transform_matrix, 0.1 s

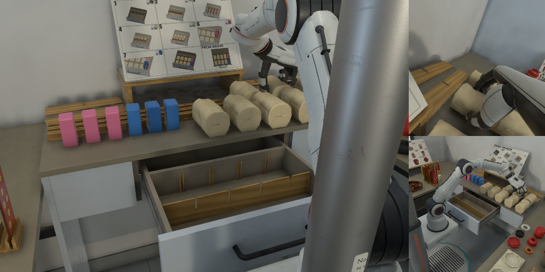R 791 -298 194, 23 -15 -96, 7 -98 17, 57, tips 21 23 177, 34 103 178, 9 101 178, -14 58 87, -30 57 78. Base. Camera -231 335 583, 85 -30 -44, -34 -94 -1
matrix: 0.970 0.069 0.233 0.791 0.106 -0.983 -0.152 -0.298 0.218 0.173 -0.960 0.194; gripper: 0.057; thumb: 0.021 0.023 0.177; index: 0.034 0.103 0.178; middle: 0.009 0.101 0.178; ring: -0.014 0.058 0.087; little: -0.030 0.057 0.078
base: 0.000 0.000 0.000

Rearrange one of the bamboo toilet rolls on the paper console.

matrix: 0.969 0.076 0.234 0.790 0.114 -0.982 -0.149 -0.298 0.219 0.171 -0.961 0.191; gripper: 0.042; thumb: 0.022 0.028 0.177; index: 0.033 0.099 0.177; middle: 0.009 0.099 0.178; ring: -0.014 0.057 0.089; little: -0.030 0.056 0.080
